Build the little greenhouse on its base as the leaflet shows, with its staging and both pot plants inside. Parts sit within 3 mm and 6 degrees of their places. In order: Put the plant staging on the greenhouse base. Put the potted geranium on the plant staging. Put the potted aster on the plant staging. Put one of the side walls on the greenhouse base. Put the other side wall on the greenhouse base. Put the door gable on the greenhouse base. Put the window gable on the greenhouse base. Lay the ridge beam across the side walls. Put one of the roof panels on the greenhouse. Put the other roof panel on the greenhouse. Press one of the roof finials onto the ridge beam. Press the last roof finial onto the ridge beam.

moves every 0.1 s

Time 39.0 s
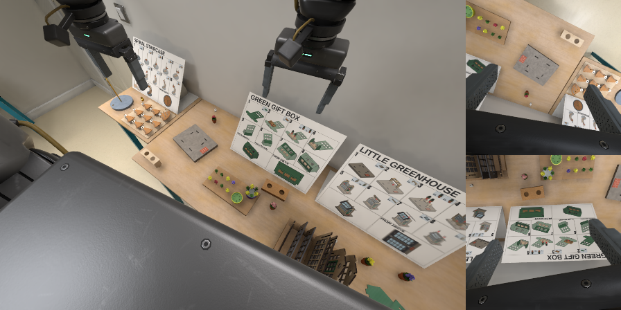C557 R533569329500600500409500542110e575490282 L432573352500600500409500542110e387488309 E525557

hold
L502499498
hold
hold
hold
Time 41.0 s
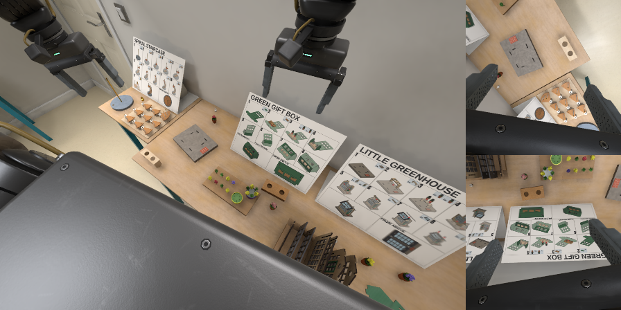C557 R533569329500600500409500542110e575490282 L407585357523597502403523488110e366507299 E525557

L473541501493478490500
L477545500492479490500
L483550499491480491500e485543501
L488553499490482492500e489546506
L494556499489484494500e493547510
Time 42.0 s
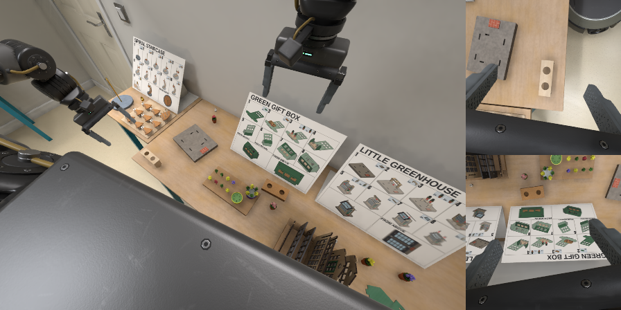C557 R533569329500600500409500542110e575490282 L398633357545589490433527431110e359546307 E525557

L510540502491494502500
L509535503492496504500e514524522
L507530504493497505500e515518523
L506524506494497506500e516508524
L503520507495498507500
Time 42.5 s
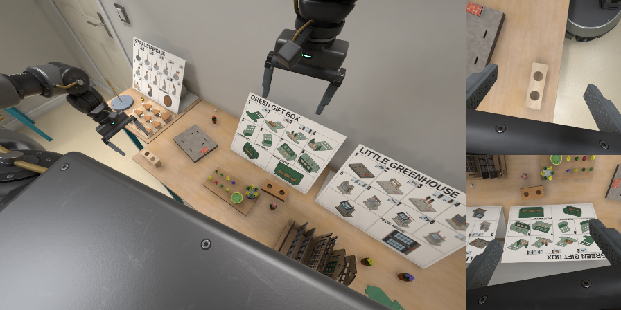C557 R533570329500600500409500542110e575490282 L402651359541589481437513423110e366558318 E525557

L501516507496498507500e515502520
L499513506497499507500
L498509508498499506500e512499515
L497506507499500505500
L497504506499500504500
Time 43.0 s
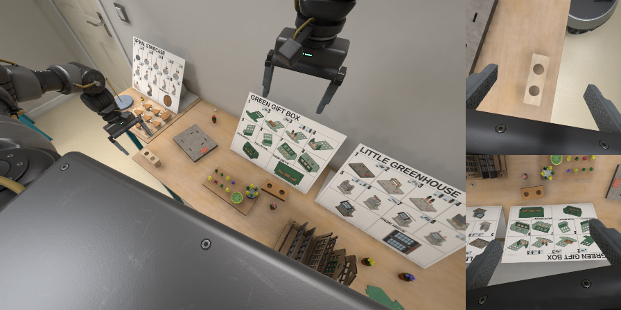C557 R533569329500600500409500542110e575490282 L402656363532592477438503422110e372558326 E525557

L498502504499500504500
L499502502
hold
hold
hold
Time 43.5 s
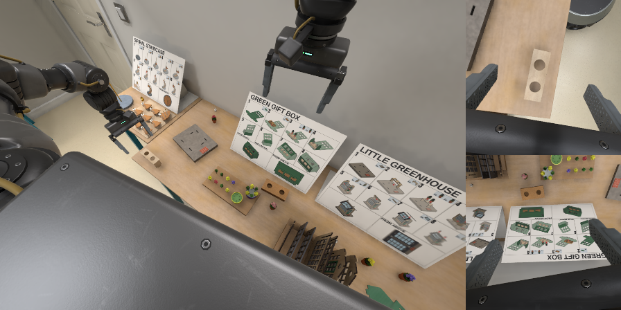C557 R533569329500600500409500542110e575489282 L401657364529593476438500422110e374558328 E525557

L499507501503506499460e502498502
L499514502506513499460
L498514504509522498460
L497510505512528498465
L496507505514534498500
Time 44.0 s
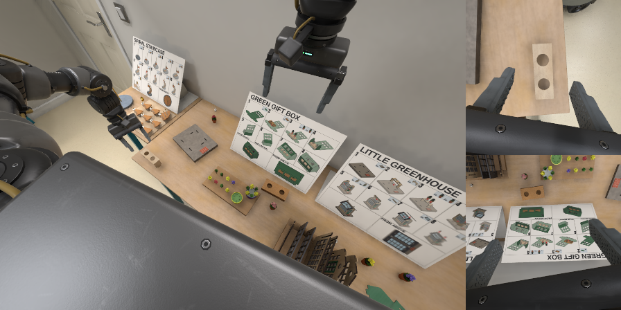C557 R533569329500600500409500542110e575489282 L400662365525595480417511446064e375558329 E525557

L495506504514538499500
L496506504513540499500
L496507503513540499500
L498507502512540500500
L498507500511540501500
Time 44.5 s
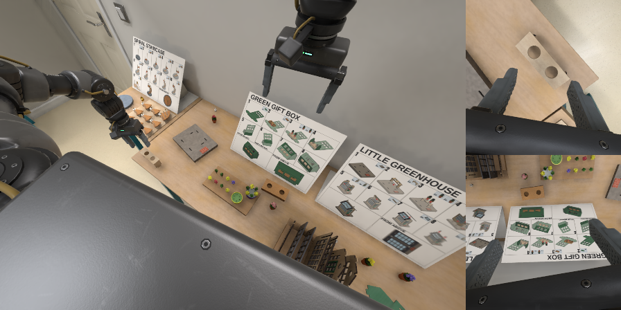C557 R533569329500600500409500542110e575489282 L398665367515598488402517512064e374558329 E525557

L501506499511542502500e499496499
L501505497510542502500
L502504497509541503500
L501504497508541504500
L502503498507541504500
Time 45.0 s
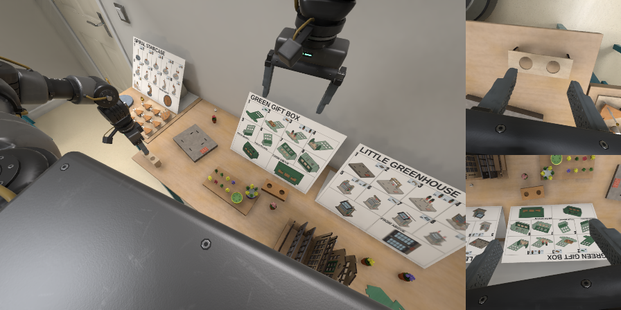C557 R533569329500600500409500542110e575490282 L398668366505600496434506575064e374557328 E525557

L502502497506542505500
L503502496505541506500
L503502496504541507500
L504503496503542507500
L503504497503542508500
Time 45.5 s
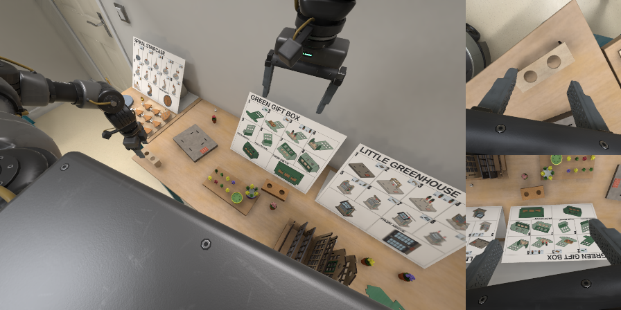C557 R533569329500600500409500542110e575490282 L400669364494600504498496600064e374557328 E525557

L503505497502541508500
L503506497501541509500
L503507498500538509500
L502509499500534509500
L501512500500522506500
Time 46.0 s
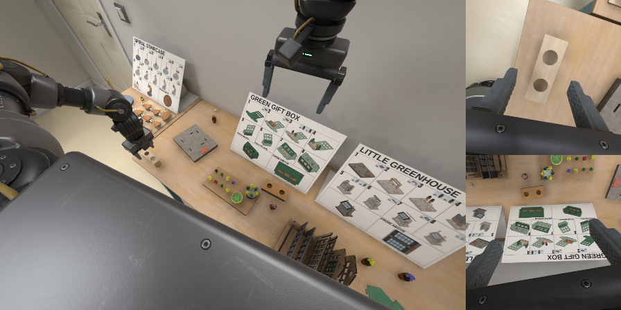C557 R533569329500600500409500542110e575490282 L401673364485598512558499582064e377559331 E525557

L500515500500511503500
L499511500
hold
hold
hold
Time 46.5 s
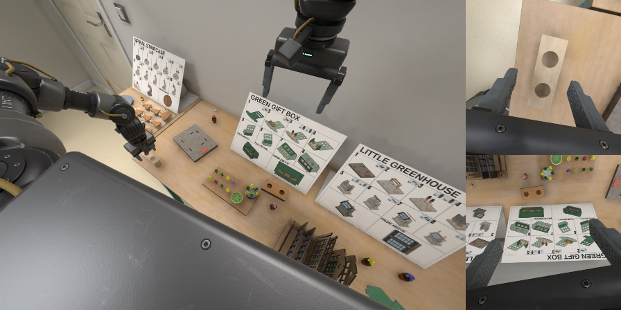C557 R533569329500600500409500542110e575490282 L401677364484598513562500578064e378561332 E525557

hold
L501500500
L500504501500500500492
L500510504
L500516504
L500519503
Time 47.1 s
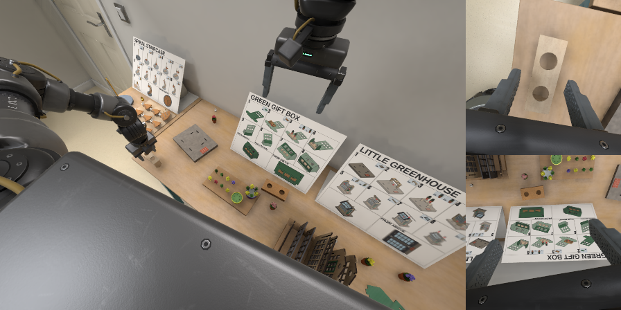C557 R533569329500600500409500542110e575490282 L401680365484598513562500579056e380563334 E525557

L500518500
L500514500
L500508500e502508499
hold
hold
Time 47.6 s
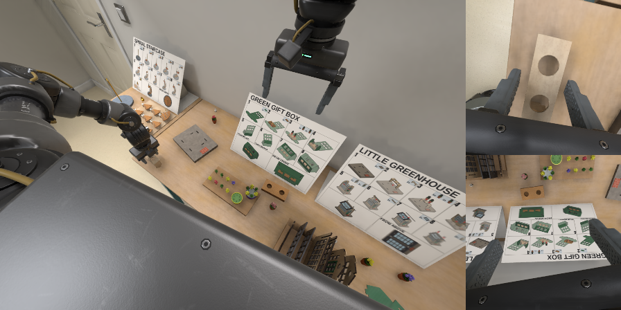C557 R533570329500600500409500542110e575490282 L401687365484598512562500578056e382568334 E525557

hold
hold
L500500500500500500471
hold
hold
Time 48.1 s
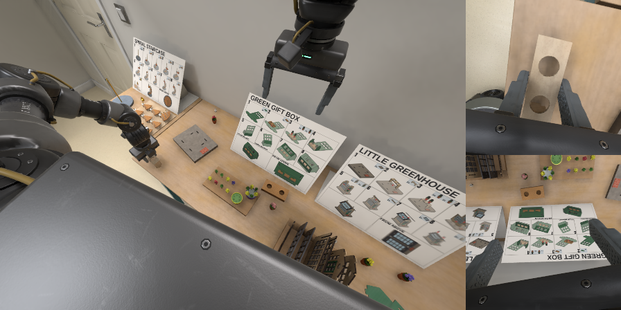C557 R533570329500600500409500542110e575490282 L400687365484598513562500578036e382568334 E525557

hold
hold
hold
L502486500
L506473502
L524471514500501500500
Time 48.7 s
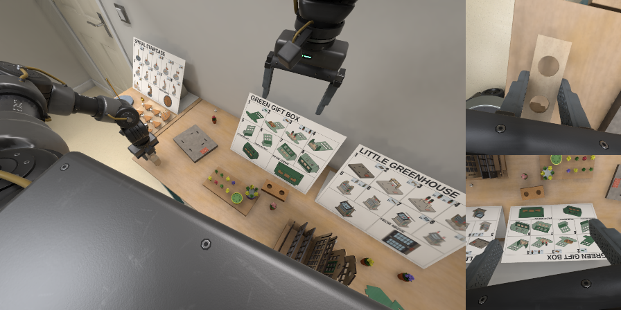C557 R533570329500600500409500542110e575490282 L402681366484598513562500578036e381565333 E525557

L542479525500503500500
L557485536500505500500
L561488539500506501500e549501534
L562490540500506501500
L561490538500506501500
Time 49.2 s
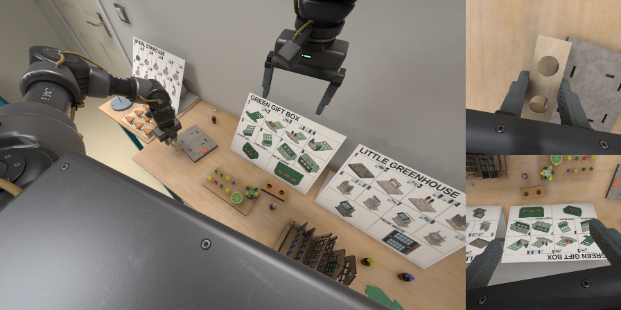C557 R533570329500600500409500542110e575490282 L429674383485598514569500573036e398565346 E525557

L559491536500506500500
L556494534500505500500
L546502528500504500500
L534510519
L519517510
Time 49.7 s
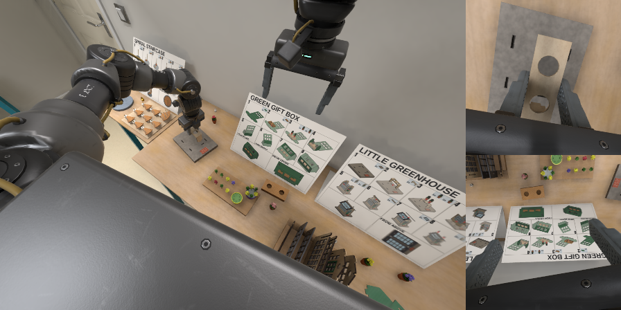C557 R533570329500600500409500542110e574490282 L451675397486598514573501568036e423568355 E525557

L507518503e514510501
L500513500
hold
hold
hold
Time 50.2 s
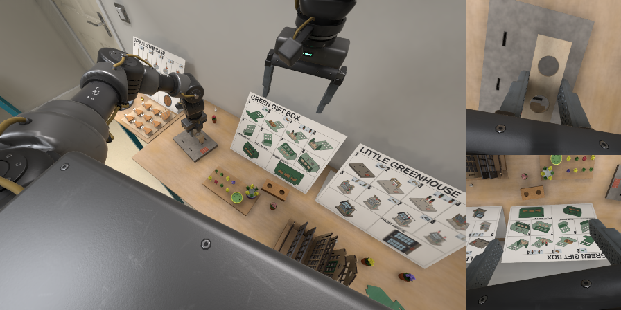C557 R533569329500600500409500542110e575490282 L452678397486598515573500568036e427571356 E525557

hold
L500502500
L499504501
L499505501
L499504501
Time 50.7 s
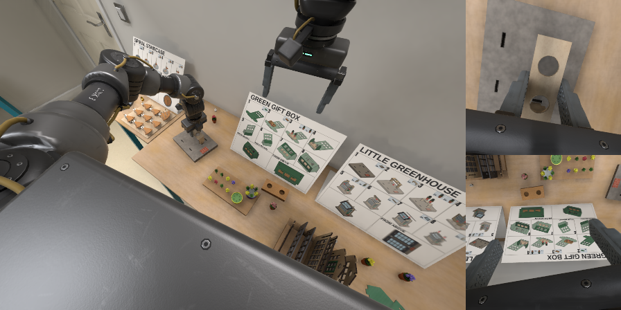C557 R533569329500600500409500542110e575490282 L452680397486598515573501568036e428572356 E525557

L500503501
hold
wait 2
L500500500500500499500
L501502500
L501504500
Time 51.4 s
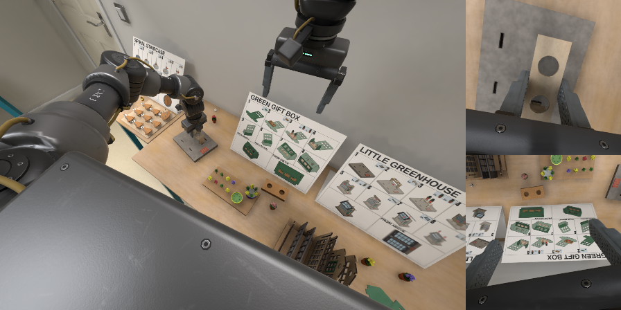C557 R533569329500600500409500542110e575490282 L452680398486598515573500568036e428572355 E525557

L501506499501500500500
hold
L500502499
hold
hold
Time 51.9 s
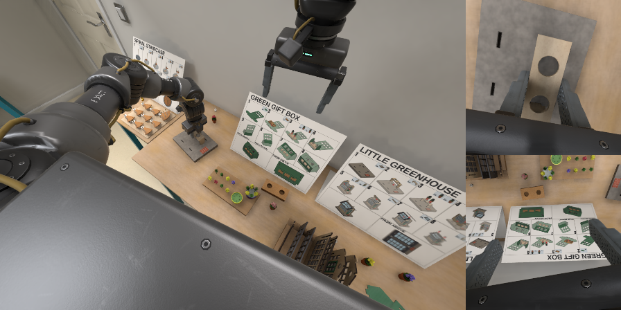C557 R533569329500600500409500542110e575490282 L452682398487598516573499568036e428574355 E525557

L500503500499500500500
L500506500
hold
hold
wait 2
L500501500500500500522
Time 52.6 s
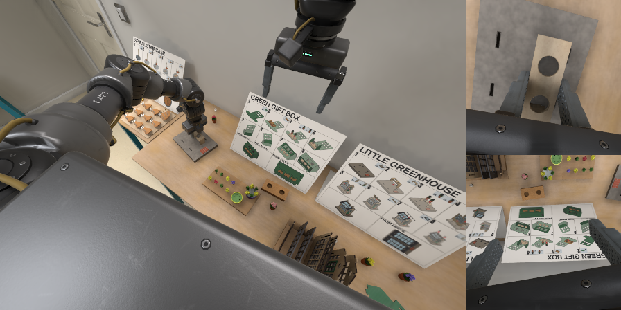C557 R533569329500600500409500542110e575490282 L452683398486598515573500568036e429574355 E525557

L500500500
hold
hold
hold
hold
hold
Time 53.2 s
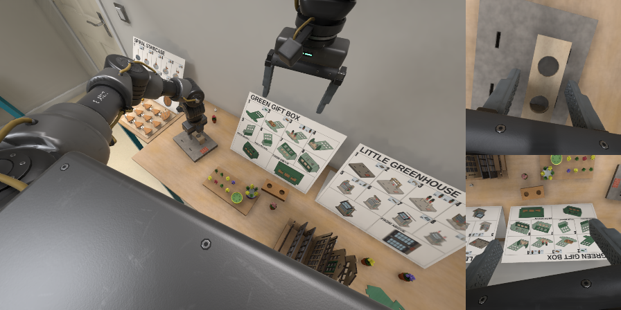C557 R533569329500600500409500542110e575490282 L452683398486598515573500568058e429574355 E525557

hold
L500484501500502500500
L503469505502505500500
L512466520506516500500
L522476534510526500500
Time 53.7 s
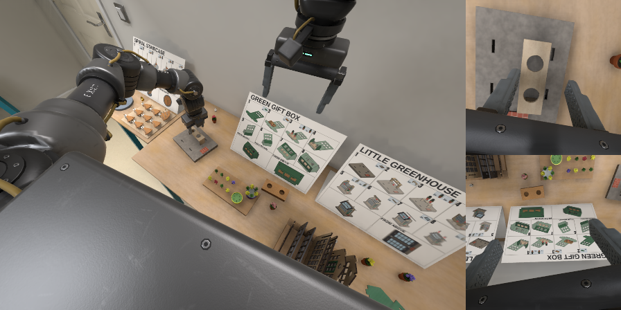C557 R533569329500600500409500542110e575490282 L455673403489597521582497557058e426568356 E525557

L528486544512533502500
L530491546514534503500e518495504
L530493547515534505500
L529492546516532505500e517506501
L526498540514526505500
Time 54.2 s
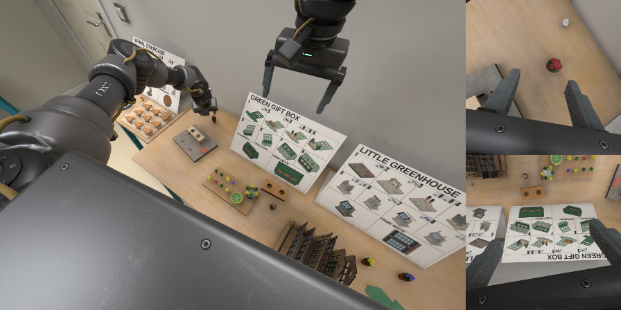C557 R533570329500600500409500542110e574490282 L469669425501589546600496505058e434567357 E525557

L520506531511520505500e517520497
L512514518507512503500
L505517508
L500513502
L500506500501500500500
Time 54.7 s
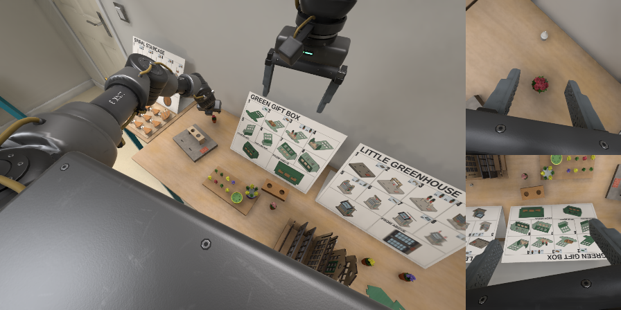C557 R533569329500600500409500542110e574489282 L473674431505585552600500490058e441575356 E525557

hold
L500499499
hold
hold
L501506499500500500488
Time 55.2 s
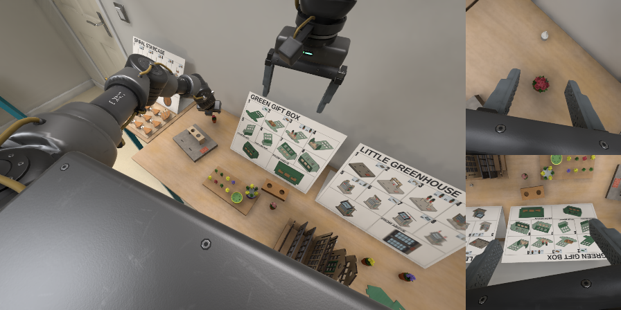C557 R533569329500600500409500542110e575489282 L473674431505585553600500490058e441575356 E525557

L502513499
L502520498
L501522499
L500523499
L500521499
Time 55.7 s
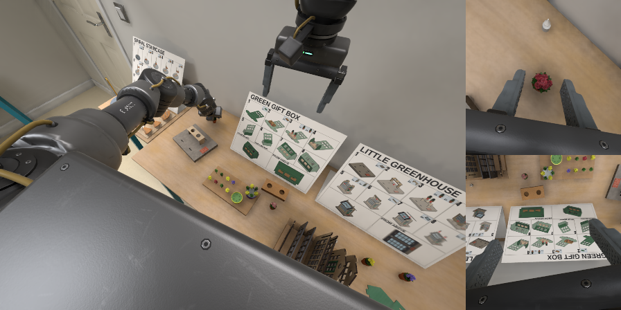C557 R533569329500600500409500542110e574489282 L473684431505585553600500490046e445583353 E525557

L500516499
L500510500
L500505500
hold
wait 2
L500500500500500500477
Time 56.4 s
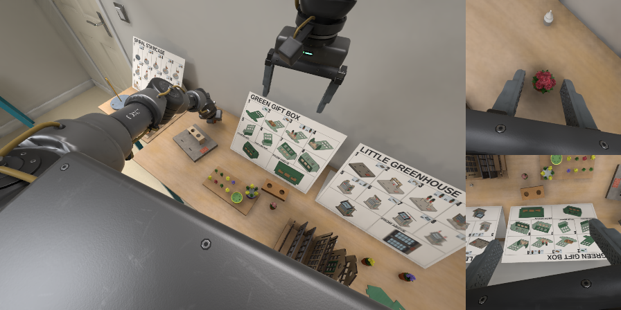C557 R533569329500600500409500542110e575489282 L473688431505585553600500490046e449588351 E525557

hold
hold
hold
hold
hold
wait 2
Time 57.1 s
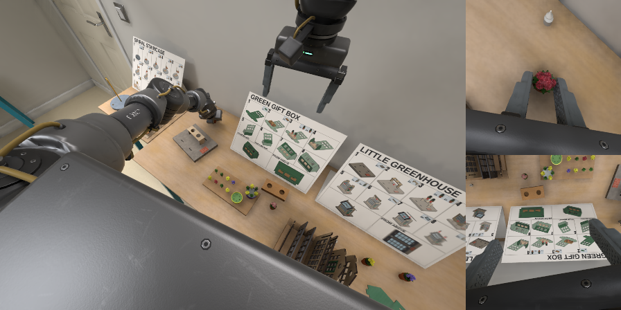C557 R533569329500600500409500542110e575489282 L473688431505585553600500490028e449588351 E525557

L499486499500499500500
L497473496499495500500
L486463485497485499500
L475464470496474499500
L466465461497466500500
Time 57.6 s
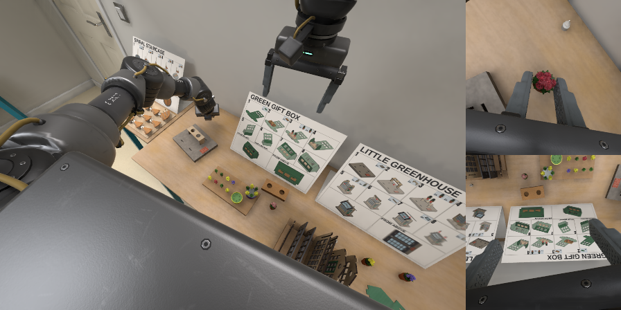C557 R533569329500600500409500542110e574489282 L467675423494586550599499514028e438576355 E525557

L465469458498464501500
L465471458499464502500
L465473459501465502500
L470487466502471502500
L476504474502479502500
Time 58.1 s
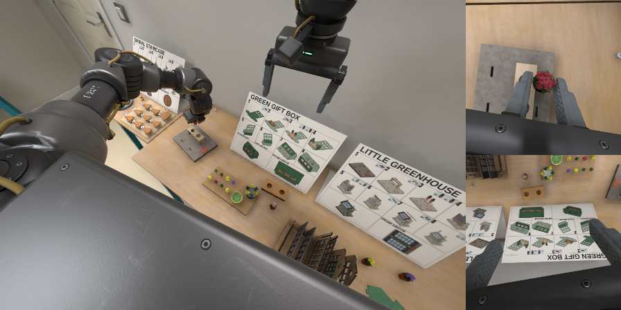C557 R533569329500600500409500542110e574489282 L451664405468586541578499563028e427570356 E525557

L485516484501489502500
L493518493
L498512499
L500506500
hold
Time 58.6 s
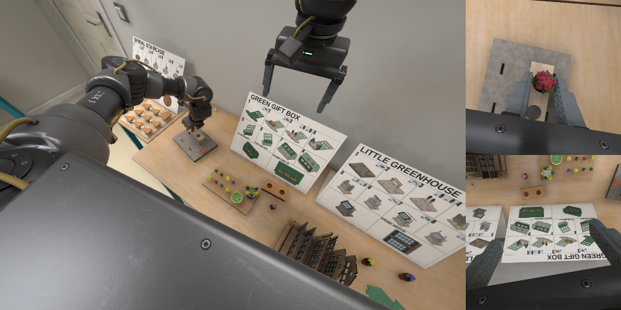C557 R533569329500600500409500542110e575489282 L449670402464585539574500568028e428575355 E525557

hold
hold
L500503499
L500506499
L500506499
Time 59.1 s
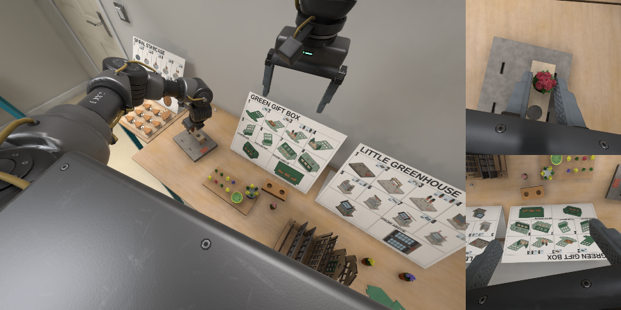C557 R533569329500600500409500542110e575489282 L449671402464585539574500568028e429575355 E525557

hold
hold
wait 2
L499500500
L498503500
L498506500
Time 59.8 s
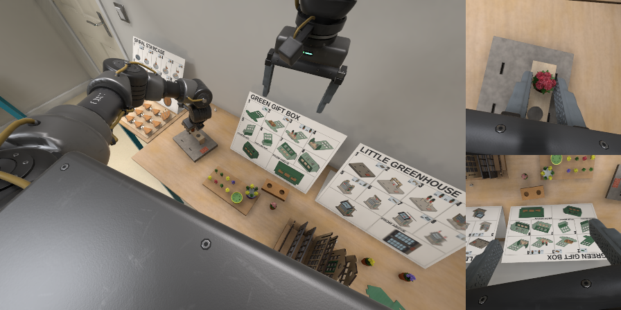C557 R533569329500600500409500542110e575489282 L448672402464585539574500567028e429576354 E525557

hold
hold
hold
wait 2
L500504500
L500507501
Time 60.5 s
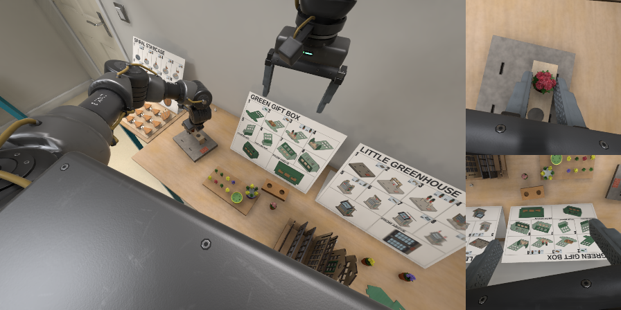C557 R533569329500600500409500542110e575489282 L448674402464585539574500568028e429577354 E525557

L500510501
L500509501
L500506500
hold
hold
L500500500500500500516
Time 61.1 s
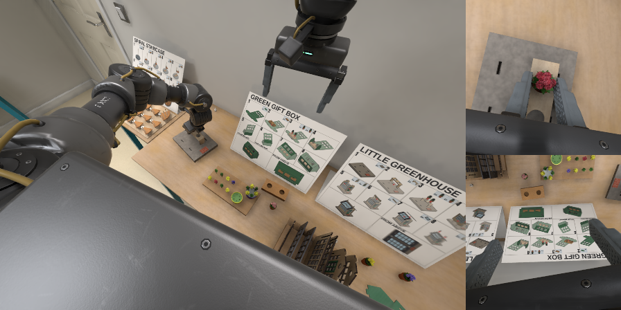C557 R533569329500600500409500542110e575489282 L448677402464585539574500567028e430579354 E525557

hold
L500499500
hold
hold
hold
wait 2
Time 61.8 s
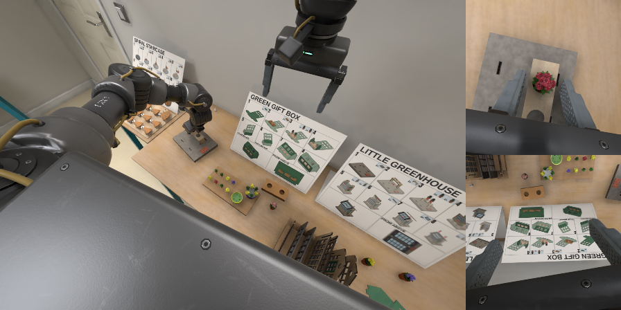C557 R533569329500600500409500542110e575489282 L448677402464585539574500568044e430579354 E525557

R512510492500503500460e516497496 L500484499e496487503
R524520483501507501460 L500467498499500499500
R538529473501511502460 L500449497495500497500
R546534468501514502466e559515490 L502442494490500494500e479458505
R549537466501516502500 L503440495485499490500e480447505
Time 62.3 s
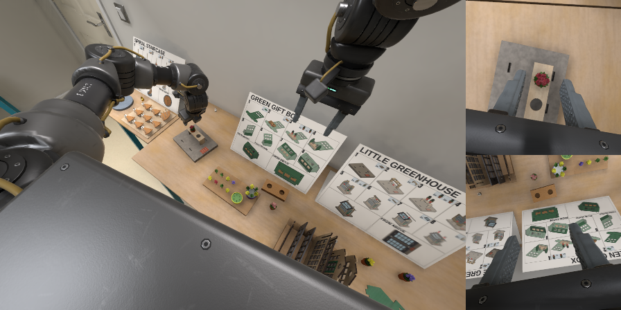C557 R547581319498600502417498556058e592493279 L448658401470590532574501567044e424568356 E525557

R546538466501518502500 L503444496481499487500e484444503
R545538465501519503500 L503447497480499484500e482450500
R546539465500520503500e558532480 L504448497481499482500e482457496
R547539466500521503500 L504449497484499483500e483461494
R547538467500522503500 L505452498488500485500e490464495
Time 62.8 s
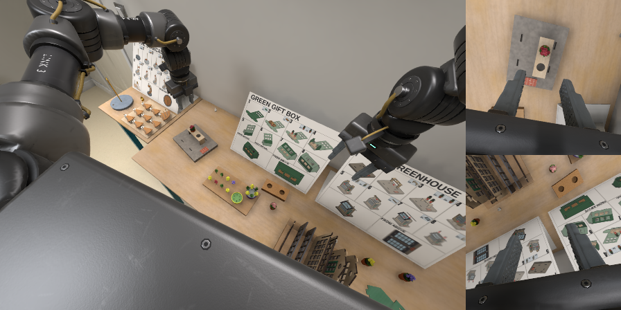C557 R570600303494600504440493580059e620506270 L450633399495600505574501568044e416544355 E525557

R548539466500523503500 L503469499493500491500
R548537466500523504500 L502486499497500496500
R548538467500523504500 L500499499
R547538469500523504500
R547539470500524504500
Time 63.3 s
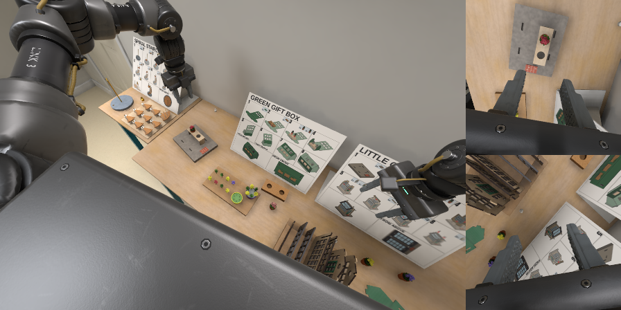C557 R593619287490599507476490597059e643524251 L450628399501600500574499568044e414539354 E525557

R546539470499523504500
R546539470499523504500
R546539470499523504500e519531441
R546540469499523504500
R546540469499522504500
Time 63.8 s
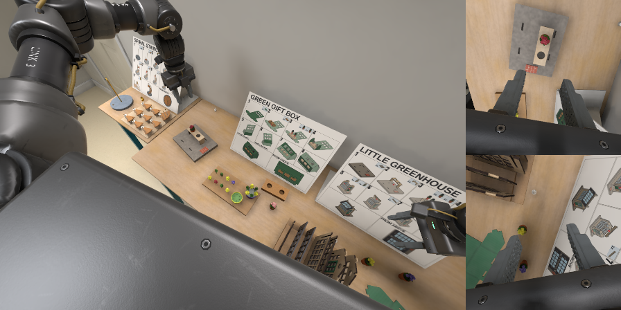C557 R616638273485598510516492598059e655541223 L450627399500600500574499568044e414539354 E525557

R546541468499521504500
R546541467499520504500e501530448 Le499500500
R545540467498518504500
R544539467498517504500
R542539469499516504500
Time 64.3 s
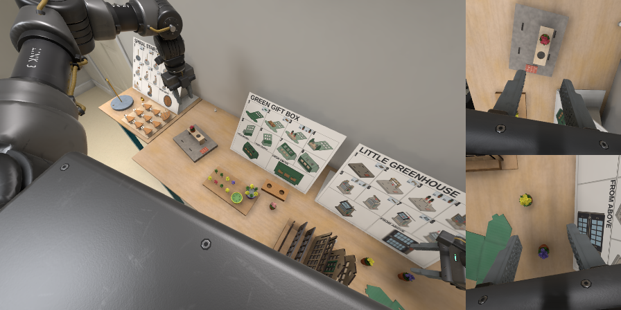C557 R638658257482598512546497589059e656554200 L450628399500600500574499568044e414540354 E525557

R540538470499515503500
R534534473499511502500
R526529479500507501500
R514525488500504501500
R505520496
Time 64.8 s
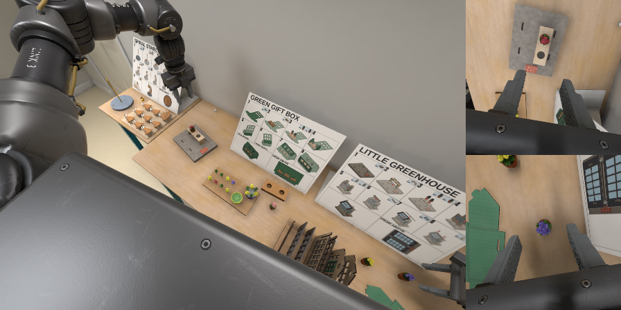C557 R650674247480597514558500581059e655559196 L450628399500600500574499568044e414540354 E525557

R500512500
hold
hold
hold
hold
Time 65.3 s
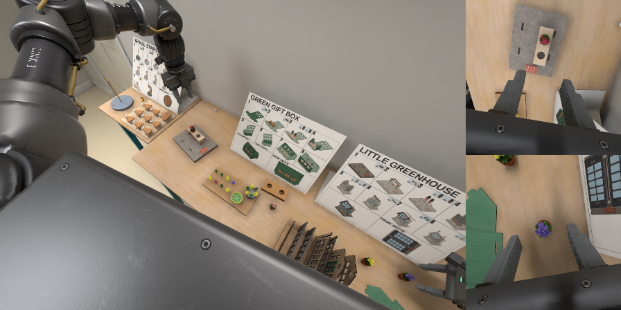C557 R650676247480597514559500581059e655561197 L450628399500600500574499568044e414540354 E525557

R499507499500500500488
R499514499
R499520499
R500521500
R501522500
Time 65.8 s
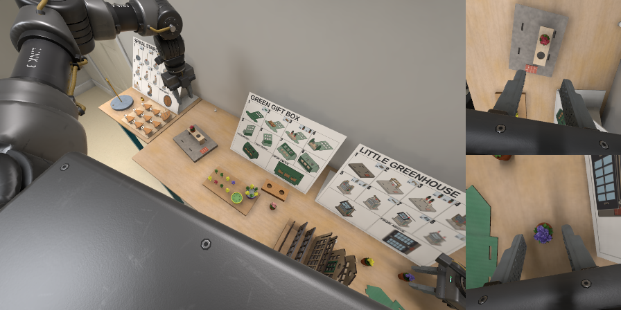C557 R650683247480597514558500581047e655564201 L450628399500600500574499568044e414540354 E525557

R501521500e499511514
R500517500
R500511500
hold
hold
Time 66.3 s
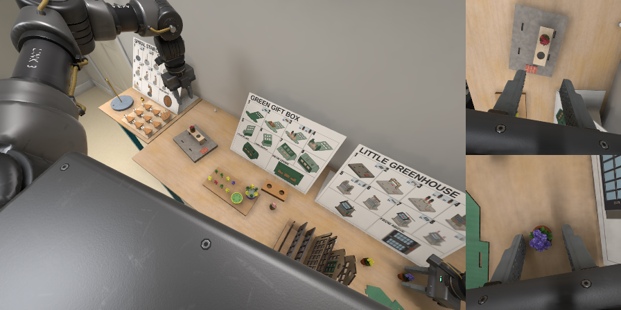C557 R650690247480597514559500581047e654568205 L450628399500600500574500568044e414540354 E525557

hold
R500500500500500499477
hold
R500500500500500500500
hold
hold
